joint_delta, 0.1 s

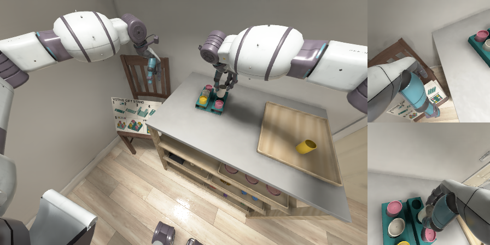R joints 120 14 -99 85 -120 99 -63, 818 45 961, 0 0 -100, 69 -72 0, 36, tips 21 29 153, 30 84 155, 6 86 154. L joints 112 66 -85 94 82 -77 39, 735 422 967, -37 -12 -92, -92 -12 38, 68, tips 22 2 154, 22 -118 154, 9 -54 93. Torso joints 430. Base. Head 22 52. Camera 209 29 1376, 57 23 -79, 38 -93 0

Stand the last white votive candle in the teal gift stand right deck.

R500501500501499498500485t501513497i499491498m500496499 L500500500499500501499499t500500500i500500500m500500500 B500500500 E499500
